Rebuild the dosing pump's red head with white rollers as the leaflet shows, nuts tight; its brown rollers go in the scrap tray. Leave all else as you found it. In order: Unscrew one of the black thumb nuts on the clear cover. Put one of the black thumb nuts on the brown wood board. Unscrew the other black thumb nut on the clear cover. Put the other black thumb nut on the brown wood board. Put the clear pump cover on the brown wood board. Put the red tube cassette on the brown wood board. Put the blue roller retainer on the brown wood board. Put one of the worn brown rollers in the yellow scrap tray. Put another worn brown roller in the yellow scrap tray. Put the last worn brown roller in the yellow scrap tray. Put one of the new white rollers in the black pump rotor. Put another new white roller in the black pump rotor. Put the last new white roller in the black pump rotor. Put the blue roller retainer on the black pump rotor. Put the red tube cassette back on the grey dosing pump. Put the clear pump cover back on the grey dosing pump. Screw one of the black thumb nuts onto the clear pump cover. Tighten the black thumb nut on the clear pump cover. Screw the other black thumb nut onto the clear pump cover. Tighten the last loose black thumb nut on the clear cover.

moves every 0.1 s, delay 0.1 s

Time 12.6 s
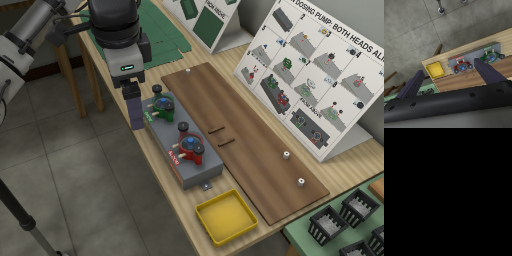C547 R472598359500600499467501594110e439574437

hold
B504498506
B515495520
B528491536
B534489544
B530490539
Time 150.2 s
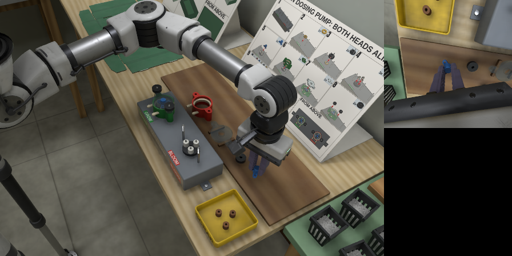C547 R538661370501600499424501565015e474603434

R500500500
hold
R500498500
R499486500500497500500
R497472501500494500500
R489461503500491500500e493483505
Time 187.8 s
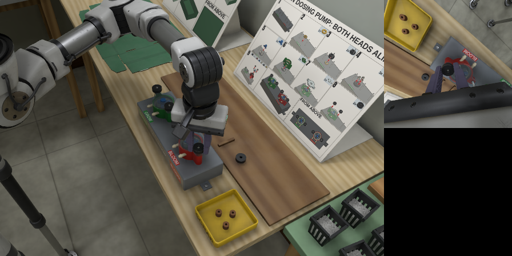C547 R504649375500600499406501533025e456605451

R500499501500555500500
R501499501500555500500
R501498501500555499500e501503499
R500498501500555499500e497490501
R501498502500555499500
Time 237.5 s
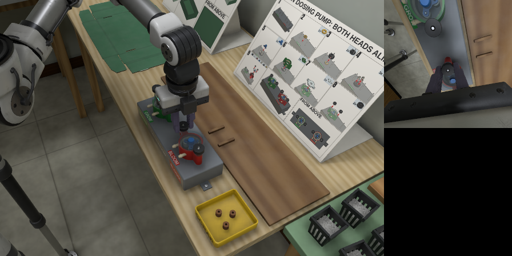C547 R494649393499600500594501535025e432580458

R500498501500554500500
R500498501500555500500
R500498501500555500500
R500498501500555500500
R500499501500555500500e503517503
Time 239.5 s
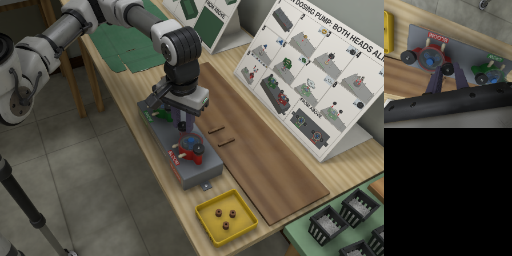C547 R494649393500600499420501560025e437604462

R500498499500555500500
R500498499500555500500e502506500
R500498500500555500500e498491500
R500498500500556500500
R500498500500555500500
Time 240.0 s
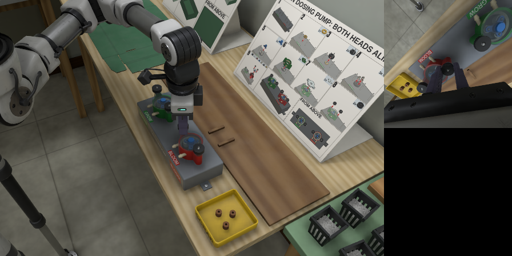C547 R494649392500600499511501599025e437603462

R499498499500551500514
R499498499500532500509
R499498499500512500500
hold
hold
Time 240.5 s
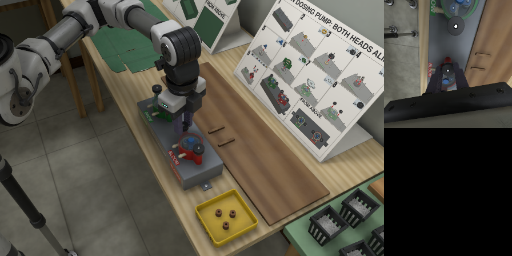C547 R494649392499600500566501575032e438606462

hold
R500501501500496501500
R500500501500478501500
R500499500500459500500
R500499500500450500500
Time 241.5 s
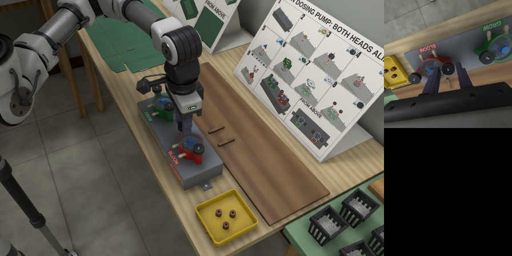C547 R494649392500600499454501589034e436598462

R500500500500449500500
R500500500500449500500
R500500500500449500500
R500500500500449500500
R500500500500449499500
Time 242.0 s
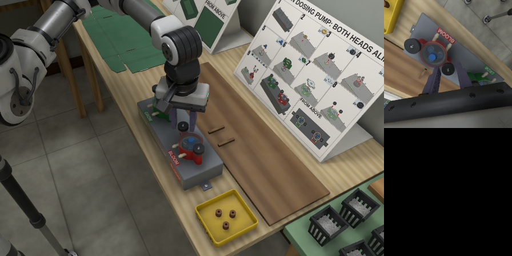C547 R495649393500600500401500513034e435591461

R500499500500449499500
R500499500500449500500
R500500500500449500500
R500500500500449500500e499498500
R500500500499449500500e500506502
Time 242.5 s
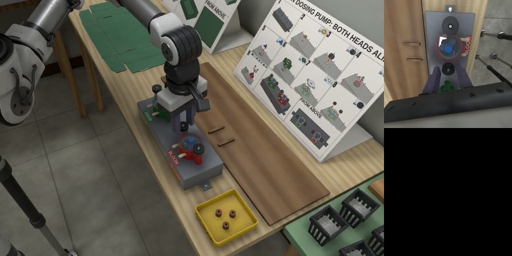C547 R495649393501600501433501426034e433582459

R500501500499449500500
R500500500500449500500e499498500
R500500500501449500500e501503501
R500500501500449500500
R499500501500449500500e499502501
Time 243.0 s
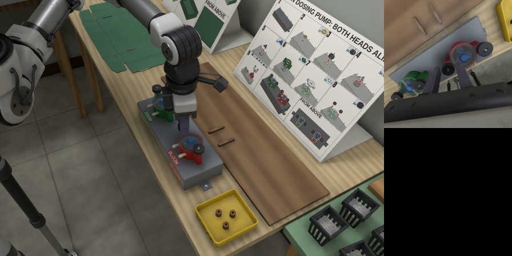C547 R494649393500600501523501403034e433583459

R498500500500449500500e499504502
R499501500500449500500e500500500
R500500500500452500466e501504501
R500500500500469500500
R500501499500488500500
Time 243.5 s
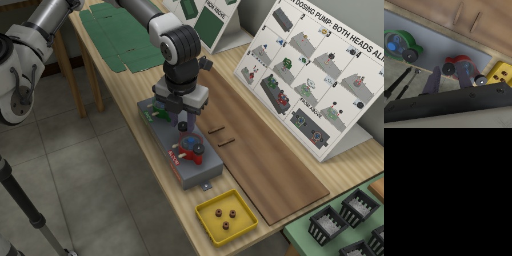C547 R493649393500600501591501459034e433583460

hold
R499500500
R499500500500500501500
hold
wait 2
R499500500500523500500
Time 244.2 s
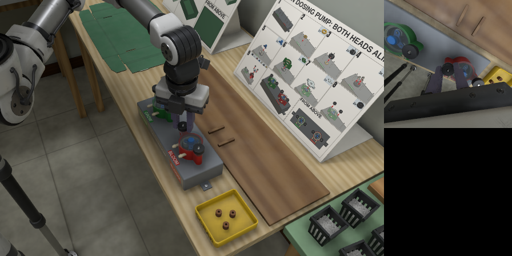C547 R494649393500600501593501464025e433583459

R499500500500546500500e503517504
R499500500500554500500
R499500500500555500500
R499500500500556500500
R499500500500556500500
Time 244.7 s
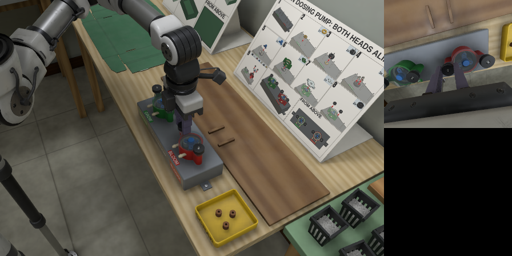C547 R494649393500600501535501406025e434590461

R499500500500555500500e504518502
R499500500500555500500
R499500500500555500500
R499500500500555500500
R499500500500556500500
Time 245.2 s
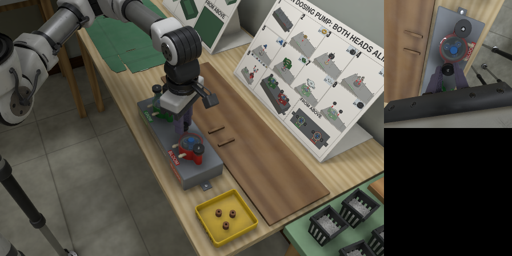C547 R495649393501600500438501421025e436598462

R499500500500556500500
R500500500500555500500
R500500500500555499500
R500499501500555499500e498497500
R500499501500555500500
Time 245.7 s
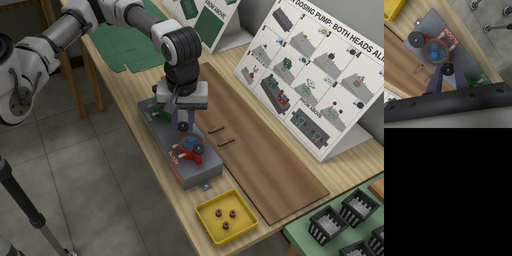C547 R494649393501600499401501513025e437604462

R500500501500555500500
R500500501500554500500
R500499501500549500500e499500501
R500499501500543500500e496487501
R500499501500541500500
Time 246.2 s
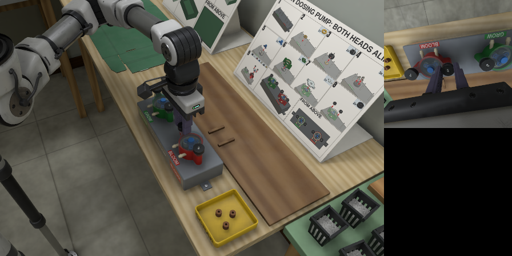C547 R494649392500600499454501589025e438605462

R500499501500539500500
R500499501500525500500
R500499500500510500500
hold
hold
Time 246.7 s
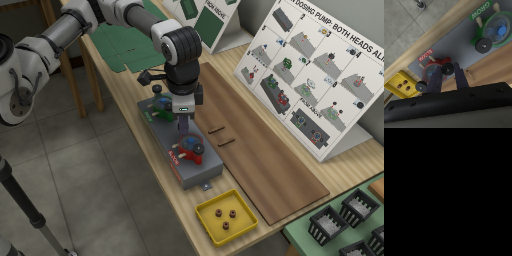C547 R494649392499600499495501600026e437604462

R499499501500501500515
R499499501500501500510
hold
hold
R500498499
R501486500
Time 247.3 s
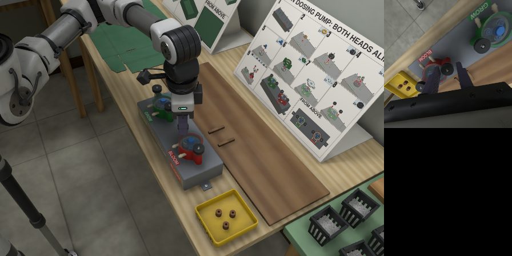C547 R494649393499600499496501600036e437604462

R499471500500500500540e497474498
R492460495500500500540e496465496
R485455489500500500540e491455494
R478460486500500500540e488459494
R473469486e488473496
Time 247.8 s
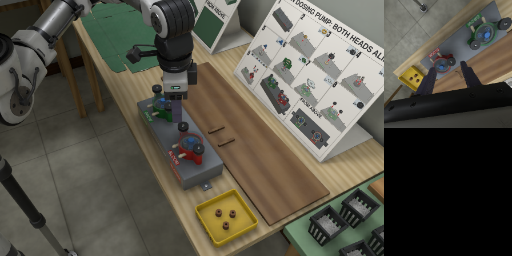C547 R490631390500600499496501600062e435589461

R477479489
R484487492
R492494496
hold
hold
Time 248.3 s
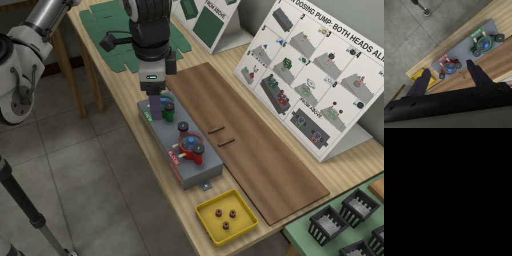C547 R480622385500600499496501600080e431581459

hold
hold
hold
R500501500
hold
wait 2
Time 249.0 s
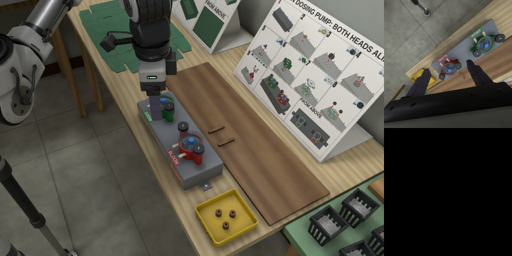C547 R480622385499600499496501600080e431581459

hold
hold
hold
hold
hold
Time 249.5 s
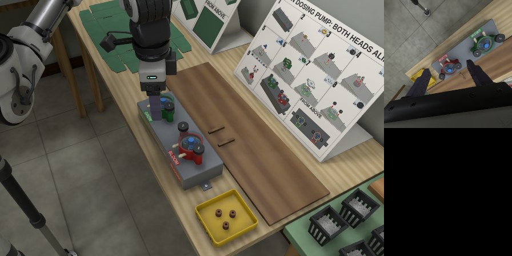C547 R480622385499600499496501600080e431581459

hold
hold
hold
hold
hold
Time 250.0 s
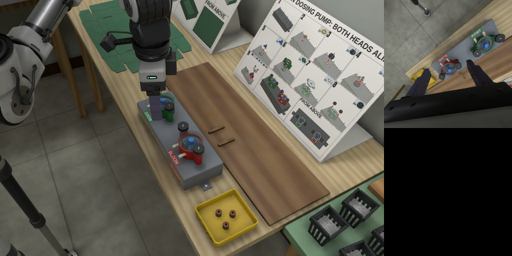C547 R480622385499600499496501600080e431581459

done
